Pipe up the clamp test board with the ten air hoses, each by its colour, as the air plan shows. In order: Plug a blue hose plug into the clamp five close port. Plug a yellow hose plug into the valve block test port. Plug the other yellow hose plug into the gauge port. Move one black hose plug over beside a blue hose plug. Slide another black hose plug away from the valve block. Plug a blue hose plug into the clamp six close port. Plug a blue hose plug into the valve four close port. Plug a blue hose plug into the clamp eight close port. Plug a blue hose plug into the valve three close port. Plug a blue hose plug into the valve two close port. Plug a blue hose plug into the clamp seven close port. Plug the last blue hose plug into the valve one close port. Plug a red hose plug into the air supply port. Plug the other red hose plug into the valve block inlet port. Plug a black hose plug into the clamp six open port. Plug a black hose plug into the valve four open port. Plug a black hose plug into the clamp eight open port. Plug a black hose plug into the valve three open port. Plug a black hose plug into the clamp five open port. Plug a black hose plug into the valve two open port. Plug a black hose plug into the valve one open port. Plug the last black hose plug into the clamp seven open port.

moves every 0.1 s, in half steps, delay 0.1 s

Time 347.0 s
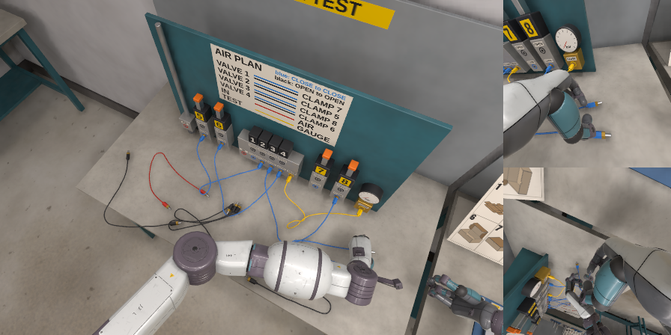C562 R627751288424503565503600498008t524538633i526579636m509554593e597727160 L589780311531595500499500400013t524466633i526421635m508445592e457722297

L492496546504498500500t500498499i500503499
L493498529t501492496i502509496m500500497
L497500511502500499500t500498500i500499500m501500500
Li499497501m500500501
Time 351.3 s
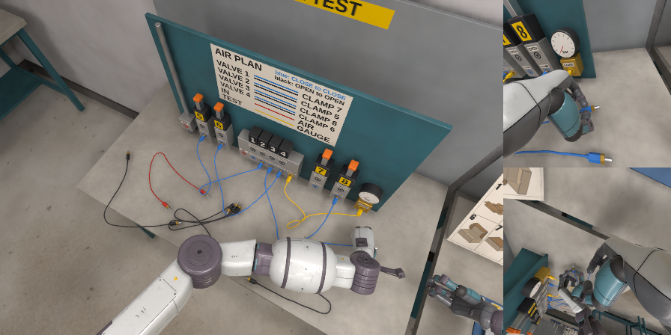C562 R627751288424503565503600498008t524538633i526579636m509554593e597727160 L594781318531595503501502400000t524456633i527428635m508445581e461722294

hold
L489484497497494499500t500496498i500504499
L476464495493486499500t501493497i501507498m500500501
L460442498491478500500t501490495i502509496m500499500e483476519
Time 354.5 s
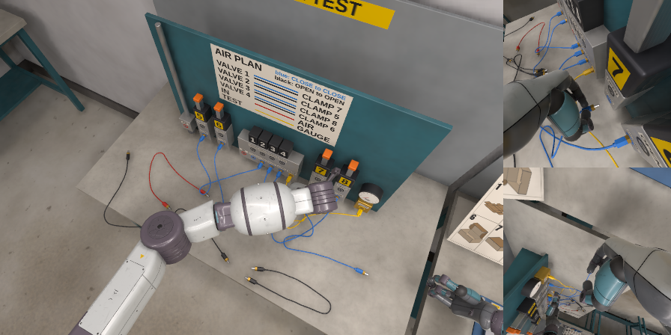C562 R627751288424503565503600498008t524538633i526579636m509554593e597727160 L546771358540591505581466453000t525455633i527428635m508444578e438717309

L509504525
L508502518502498499500t500495498i501506498e513490495
L505498513t500496498i501505498
L502498508
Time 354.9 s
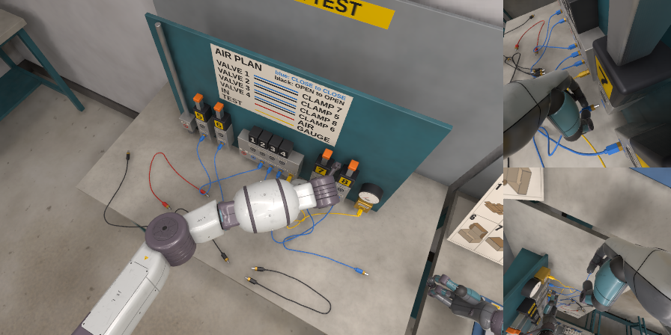C562 R627751288424503565503600498008t524538633i526579636m509554593e597727160 L548772362541591506583466455000t525455633i527428635m508444578e442715308

L501502506
L504500507
L505498509
L502500508
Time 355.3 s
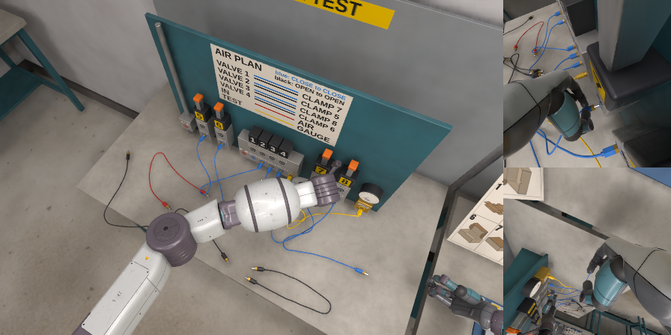C562 R627751288424503565503600498008t524538633i526579636m509554593e597727160 L548772364541591506583466455000t524455633i528428635m508444578e443715308

L501500506
hold
L501500502
Lt501495498i500506497
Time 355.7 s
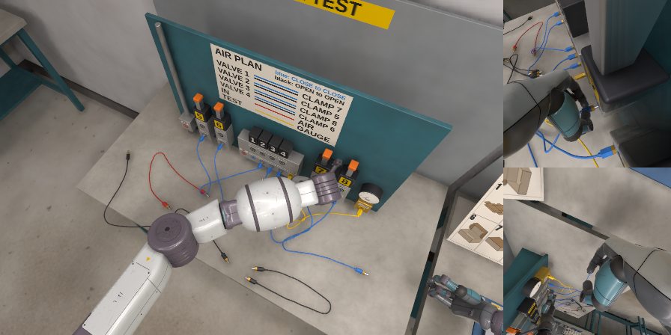C562 R627751288424503565503600498008t524538633i526579636m509554593e597727160 L549772365541591506583466455000t524455633i528428635m508444578e443715307

Lt502492497i501508496m500500501
L500500504t502488494i502512493
L501500506t503483492i503516491
L502500508502498499500t503481490i503517489
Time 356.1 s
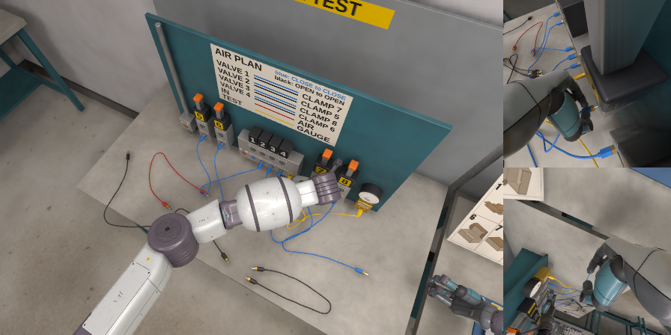C562 R627751287424503565503600498008t524538633i526579636m509554593e597727160 L549771365541591506583466455000t524455633i527429635m508444579e444715307

L501500511i504517489
L502500512i503518488m500500499
L506498515502500499500
L504504516
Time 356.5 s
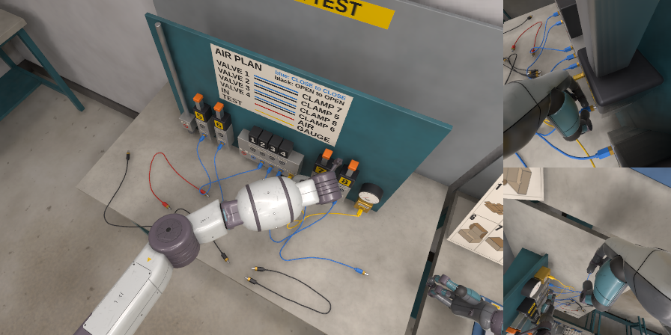C562 R627751287424503565503600498008t524538633i526579636m509554593e597727160 L550771366541591507583466455000t522454633i527428636m508444579e445715307

L505502518
L507502521
L509500520
hold
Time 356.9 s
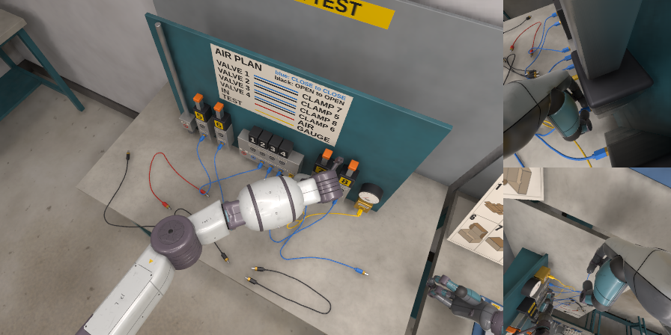C562 R626751287424503565503600498008t524538633i526579636m509554593e597727160 L551772367541591507583466455000t521454632i527428636m508444578e447714306

L504500516
hold
hold
L500502512
L497502506
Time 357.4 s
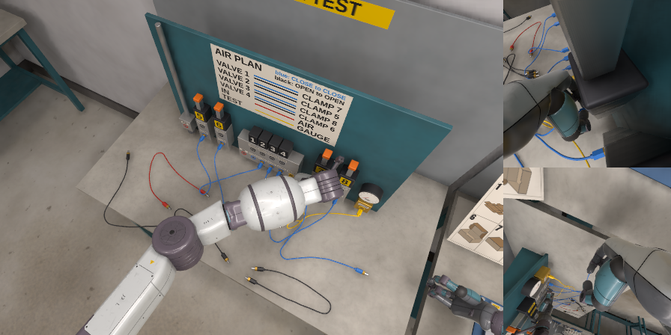C562 R626751287424503565503600498008t524538633i526579636m509554593e597727160 L551771368542591508583466455000t520454632i527428636m508444578e447714306

L495502503
L495502498
L495502498
hold
